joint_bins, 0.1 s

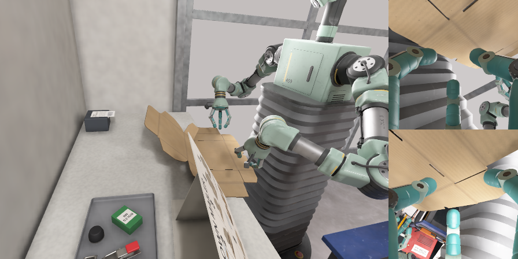R joints -11 45 2 134 -142 103 2, 301 -238 63, 16 53 -84, -99 6 -15, 56, tips 0 -30 147, 42 23 147, -26 15 147. L joints 41 44 -56 118 -122 90 9, 355 89 85, -17 -57 -80, 92 -38 7, 44, tips 0 30 146, 26 -15 147, -26 -15 147. Torso joints 465. Base. Camera 861 666 549, -37 -82 -44, -92 37 8

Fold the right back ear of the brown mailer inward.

122 131 129 132 128 127 122 81 128 128 128 127 127 128 128 128 128 131 131 124 122 129 131 116 79 128 128 128 128 128 128 128 128 128 128 128 128 128
